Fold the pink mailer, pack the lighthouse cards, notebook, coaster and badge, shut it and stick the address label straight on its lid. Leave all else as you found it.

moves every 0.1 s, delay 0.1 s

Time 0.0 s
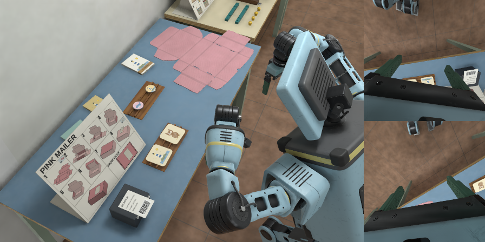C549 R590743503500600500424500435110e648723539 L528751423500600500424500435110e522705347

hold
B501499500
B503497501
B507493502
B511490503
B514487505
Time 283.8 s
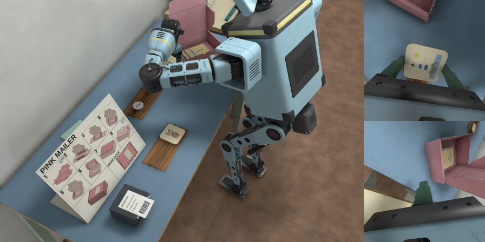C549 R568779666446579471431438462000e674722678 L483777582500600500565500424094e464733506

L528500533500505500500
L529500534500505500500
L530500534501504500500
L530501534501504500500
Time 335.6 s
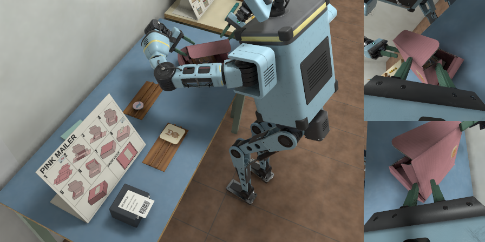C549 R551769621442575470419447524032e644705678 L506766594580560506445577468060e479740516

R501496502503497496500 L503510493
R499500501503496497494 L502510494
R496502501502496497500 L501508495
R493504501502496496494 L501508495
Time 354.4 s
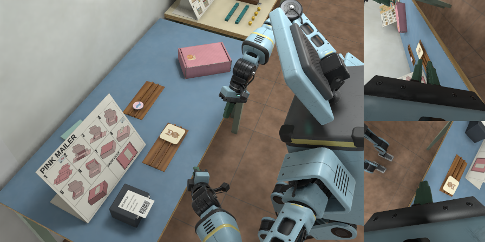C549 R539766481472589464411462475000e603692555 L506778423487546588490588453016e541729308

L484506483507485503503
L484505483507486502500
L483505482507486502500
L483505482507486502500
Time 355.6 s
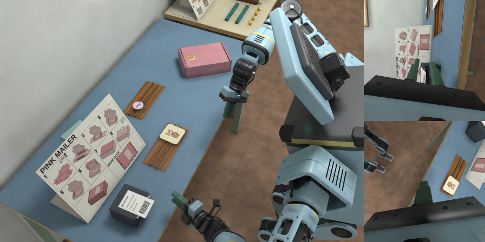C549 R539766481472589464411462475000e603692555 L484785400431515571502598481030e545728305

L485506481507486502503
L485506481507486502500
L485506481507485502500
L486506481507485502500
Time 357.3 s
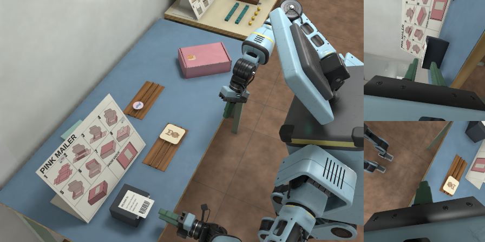C549 R539766481472589464411462475000e603692555 L472789386409500542500600500028e543739308

L489499504500499500497
L489500505e494503505
L489501505
L489499505
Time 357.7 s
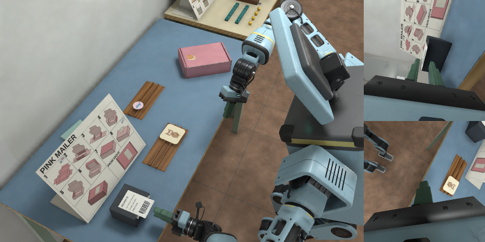C549 R539766481472589464411462475000e603692555 L467789388409500542500600500025e541740310

L490500504500500499496
L489499504
L489499505
L490499505
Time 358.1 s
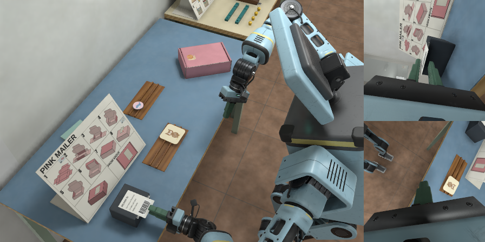C549 R539766481472589464411462475000e603692555 L462789390409500542500600500021e540742312

L491500505
L494500503
L498500501500500500503
hold
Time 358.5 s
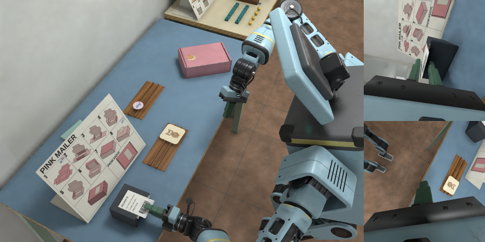C549 R539766481472589464411462475000e603692555 L459789391409501542500600500021e538743313

L500500500500500500478
hold
L500500500
hold
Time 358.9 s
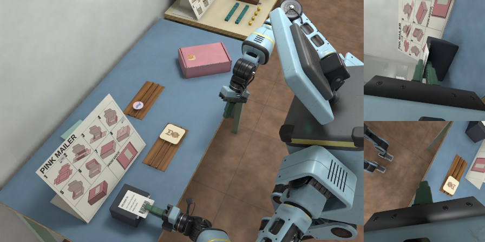C549 R539766481472589464411462475000e603692555 L459789391409501542500600500002e538743313

hold
hold
hold
hold
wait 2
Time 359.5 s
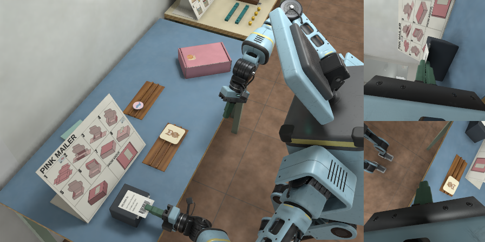C549 R539766481472589464411462475000e603692555 L459789391409501542500600500000e538743313

L501498500
L501496500
L500495500
L500495500
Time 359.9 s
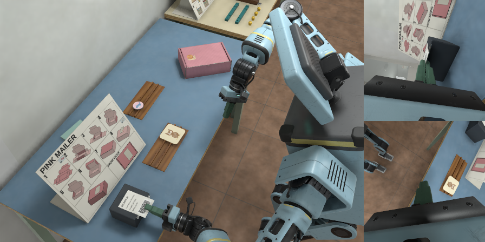C549 R539766481472589464411462475000e603692555 L459788391409500541500600500000e538743313

L499494500
L499495500
L499495500
L499494500
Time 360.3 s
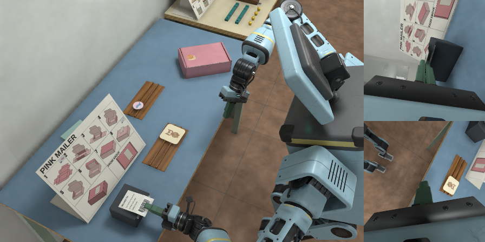C549 R539766481472589464411462475000e603692555 L459786391409501542501600500000e539742312

L499494500
L499494501
L498494501
L498494501
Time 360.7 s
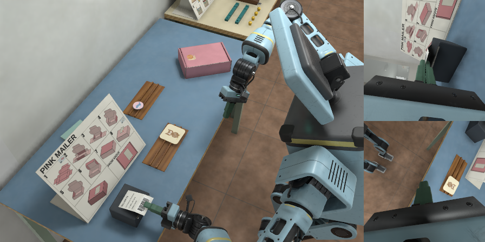C549 R539766481472589464411462475000e603692555 L458783392409501542501600500000e539741312

L499496500
L500498500
hold
hold
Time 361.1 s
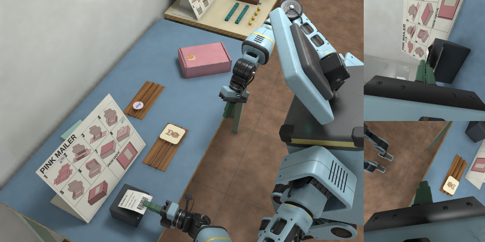C549 R539766481472589464411462475000e603692555 L458781392409501542500600500000e539740312

hold
L499494501
L498488501
L497485501
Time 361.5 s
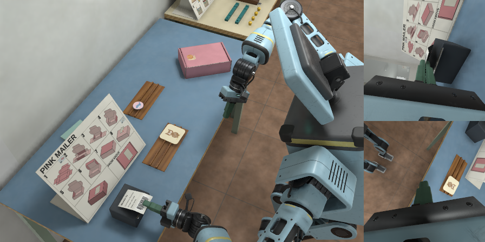C549 R539766481472589464411462475000e603692555 L458780392409501542501600500000e539739311

L498487501
L499487501
L500487500
L501486500
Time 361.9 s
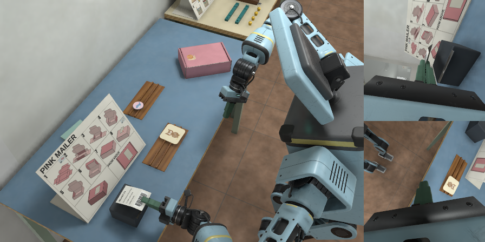C549 R539766481472589464411462475000e603692555 L457775392409501542501600500000e539737310

L502486500
L502487498
L503488498
L503487498
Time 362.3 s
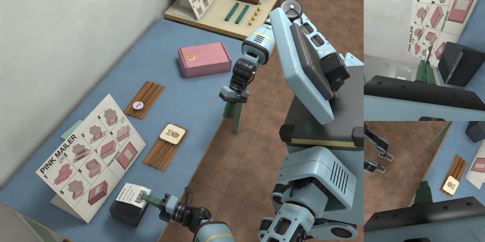C549 R539766481472589464411462475000e603692555 L458769392409501542501600500000e540733309

L504487498
L506487497
L507489497
L504493498
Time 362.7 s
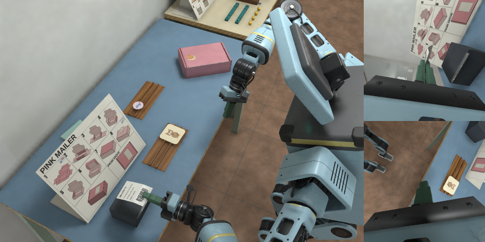C549 R539766481472589464411462475000e603692555 L460763391409501542501600500000e542730307

L501498499
hold
hold
hold
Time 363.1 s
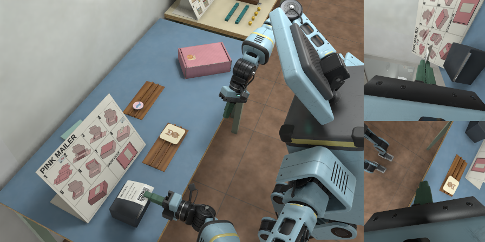C549 R539766481472589464411462475000e603692555 L461761390409501542500600500000e543728306

hold
B501498500
B502496499
B502493499
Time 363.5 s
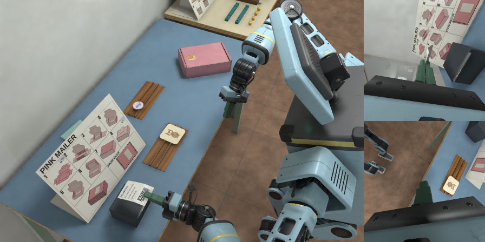C549 R539766481472589464411462475000e603692556 L461762390409500542500600500000e543728306

B503490499
B504487499
B505484498
B506481498
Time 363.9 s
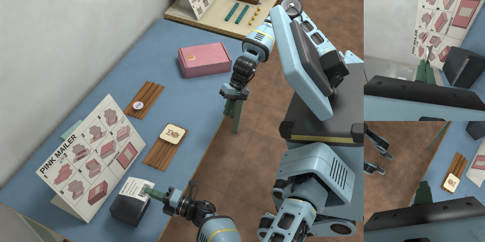C549 R540766486472589464411462476000e604692560 L461762395409500542500600500000e543728311

B507479498
B508477498
B509475497
B509472497
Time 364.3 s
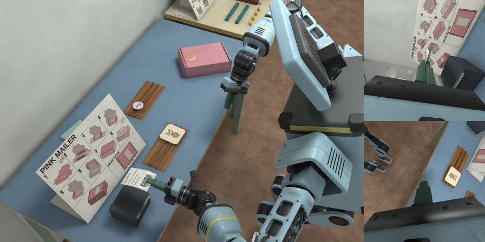C549 R542766495471589465411462476000e607692569 L462762406409500542500600500000e544728321

B510470497
B511468496
B511466496
B511465496
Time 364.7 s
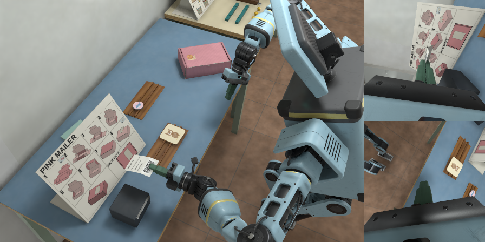C549 R544766510471589465410462477000e610692583 L464761421410500543500600500000e545728335

B512464496
B513463496
B513461496
B513460496
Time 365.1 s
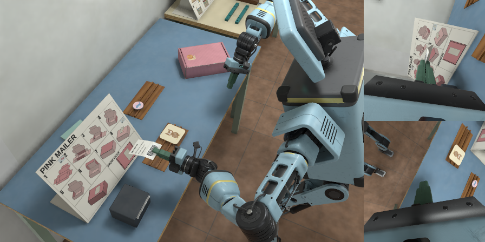C549 R548766527471589465410462478000e614692599 L466762439410500544500600500000e546728352

B513460496
B513460496
B513460495
B513460495
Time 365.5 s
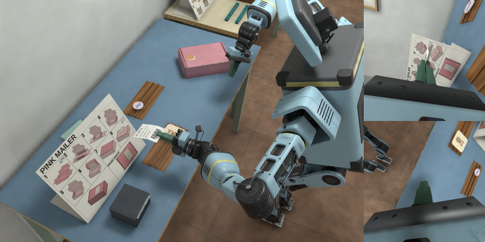C549 R552766546470589465410462479000e619692618 L469762459411500546500600500000e548728371

B513461496
B513461496
B513462496
B512463496
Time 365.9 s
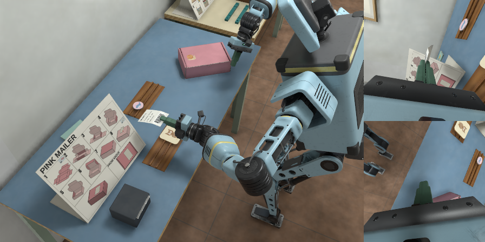C549 R556766565470589466410462480000e624692635 L472762479412500547500600500000e550728390

B512464496
B511465496
B511467496
B510468497
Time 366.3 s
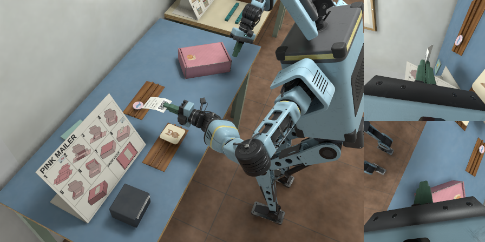C549 R560766582469589466409462482000e629692652 L475762497412500548500600500000e552728407

B510470497
B509473497
B508475497
B508477498
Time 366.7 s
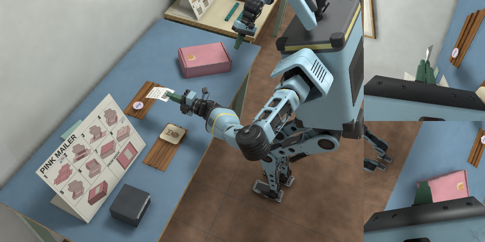C549 R564766597469589466409462482000e633692665 L478761513413500549500600500000e553728422

B507480498
B506483498
B505485498
B504488499
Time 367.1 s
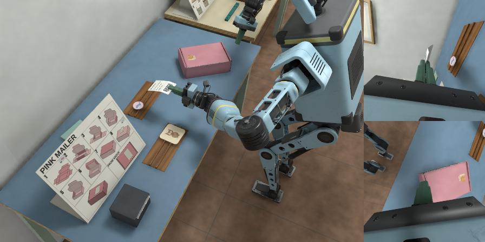C549 R566766606469589467409462483000e636692675 L480762523413501549500600500000e555728431

B503491499
B502494499
hold
hold
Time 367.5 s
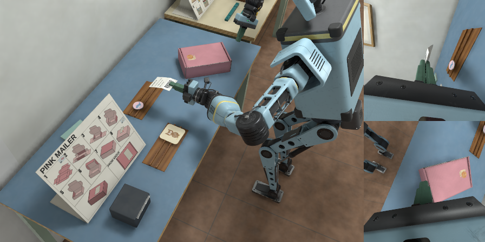C549 R567766611469589467409462483000e638692679 L481762528413501550500600500000e555728436

hold
R494501502502500498514 L509501514499505499500
R487502505504500497508 L518501529499510499500
R484502505505500496500 L521502535499512499500
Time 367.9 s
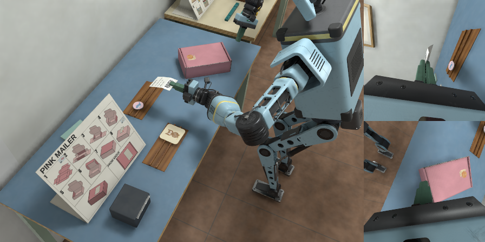C549 R566766611470590468409463483000e637692678 L482762530415501552501600499000e555728436

R484503505505500496503 L521502534498512499500
R483503505505501497500 L522502534498513499500
R484502506505501497500 L522501535499513499500
R484502506505500496500 L522501535499512499500
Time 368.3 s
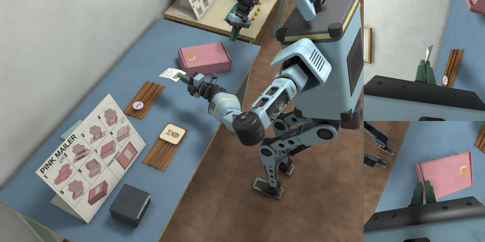C549 R559767613475593475407469481008e630692674 L492763544425504566502600497000e553732439

R483503505505500496505 L521501534498512499500
R483503504505500496500 L521502534498513498500
R484502505505500497500 L522501534498513498500
R484502505505501497500e486498486 L523502534498511499500
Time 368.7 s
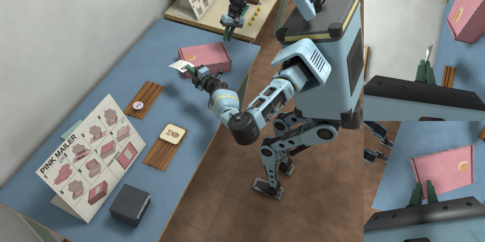C549 R552768616481596481405477479013e623692669 L501763559439507579503600494000e549738444

R484502505505501497505 L523502534499510499500e487510518
R484501505505500496500 L523504534499509499500e485506520
R484501505505500496500 L521503533499509499500e483502522
R484504505505500496500 L521506532499508499500e482501524
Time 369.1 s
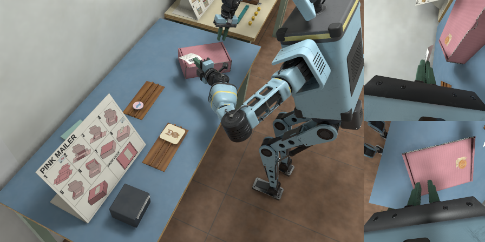C549 R545769618486598489404483478018e616692663 L511764574452509587503600491000e544742451

R484504505505500497505 L521507532499508499500e482500526
R484501505505500497500 L521507533499508499500e482498528
R485502505505501497500 L521509533499508499500e482497530
R484502505505501497500 L522508532499508499500e483495532
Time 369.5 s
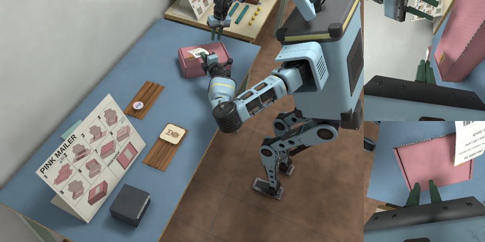C549 R539770620491600496403491477023e610694656 L520767588463511592504599490000e536742463

R483502506505500496505 L522507532498508499500e484493533
R483501506505500496500 L522507532498508499500e485492535
R485502505504500497500 L521509530499508499500e487492534
R491502503503500498500 L513506518
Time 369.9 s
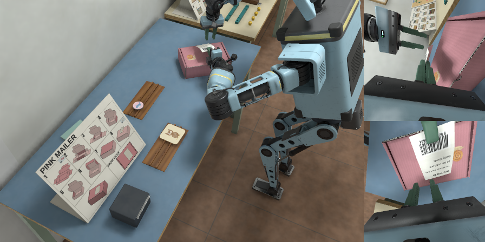C549 R532771623497600503403498478028e603697648 L530770602474513596503599487000e530740477

L504502506
R500500500 L501500500
hold
hold
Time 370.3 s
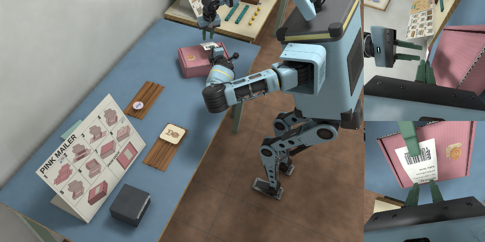C549 R529771624499600505403501477028e601699645 L534772607478514597503599487000e528739483

hold
hold
R499502498500501501500 L499502499500501500500
R499504497 L499506498e499498499
R499506497 L499509497500502500500
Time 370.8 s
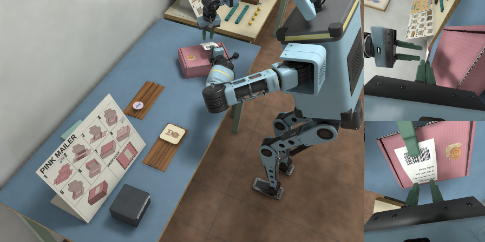C549 R529771623499600505402500478028e601699645 L533772606478514597503599487000e528739483

R499506499 L498509497e500500499
R499506500 L498509498
R500507500 L499506500
R500507500 L500506500
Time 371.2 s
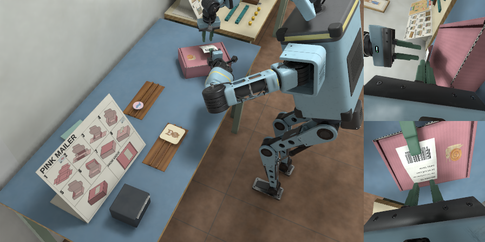C549 R529774623499600505402500478028e600700645 L533776605480513597503599487000e528739482

R500506500 L500505500
R500505500 L501504500
R500505500 L501503500
R500506500 L500504499
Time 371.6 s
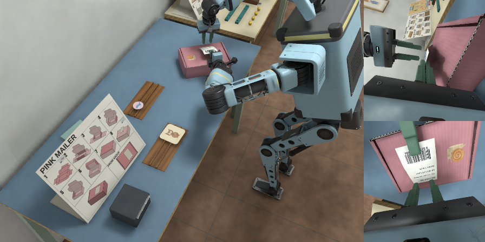C549 R529777623498600505402500478028e600702645 L533778605480514597503599487000e528740483

R500507499 L500506498
R500508500 L500507497
R500508500 L501507497
R500507500 L501507497
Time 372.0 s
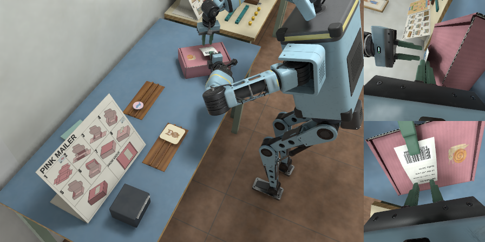C549 R529780623499600505402500478028e600704645 L533780605480514597503599487000e529742482

R500507500 L501507497
R500507500 L500506498
R499507500 L500505499
hold
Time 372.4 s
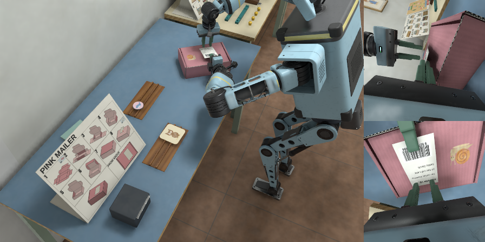C549 R529783623498600505402500478028e599705645 L533783603480514597503599487000e530744481

R500502500 L500501500
hold
hold
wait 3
R500502500
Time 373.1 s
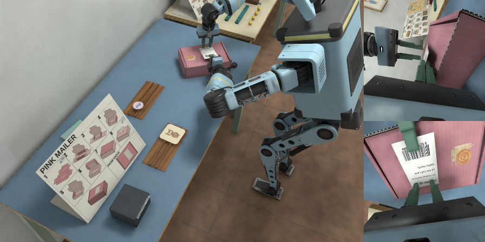C549 R529784623498600505402500478028e599706645 L533784603480514597503599487000e530744481

R500504501
R501506500
R501506500
R500505499
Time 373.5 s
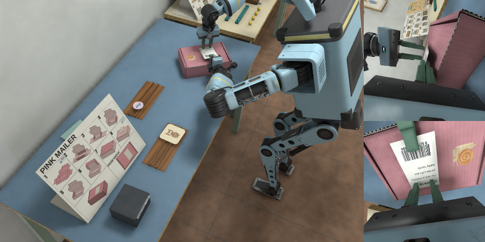C549 R529786623498600505402500478028e599707645 L533784603480514597503599487000e530744481

R500504500
R500504500
R500504501
R500503500
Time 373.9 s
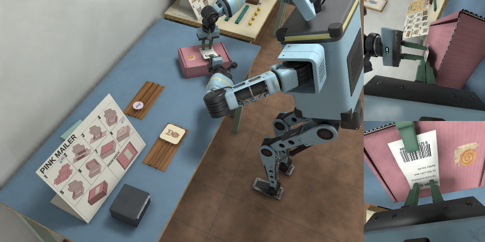C549 R529787623498600505402500478028e599708645 L533784603480514597503599487000e530744481

R500503500
R500503500
R500504500
R500505500
R500500500
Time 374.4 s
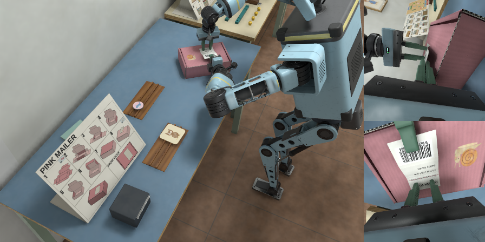C549 R529788623499600505402500478028e599709645 L533784603480514597503599487000e530744481

hold
hold
hold
hold
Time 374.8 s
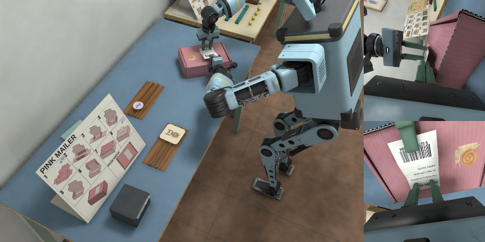C549 R529788623499600505402500478028e599708645 L533784603480514597503599487000e530744481

hold
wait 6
R500499501
R500498501499500500500
R500494498
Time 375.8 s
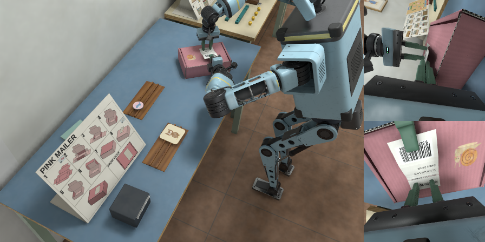C549 R529787623498600505402500478028e599708645 L533784603480514597503599487000e530744481

R501490494
R502490488
R503493484
R503496483
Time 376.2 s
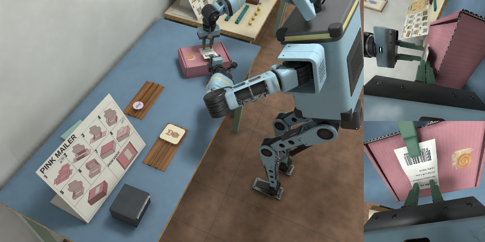C549 R529784619498600505402499478028e599706645 L533784603480514597503599487000e530744481

R503498484
R502500490
hold
hold
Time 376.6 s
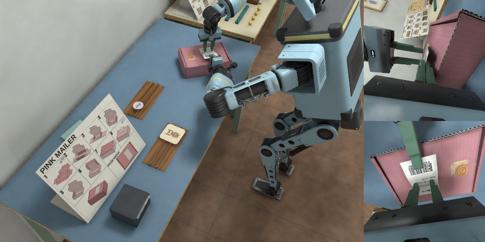C549 R530783614498600505402499478028e598705642 L533784603480514597503599487000e530744481

L500500500500500500514
L500499500500500500509
hold
L500499499
L502499493
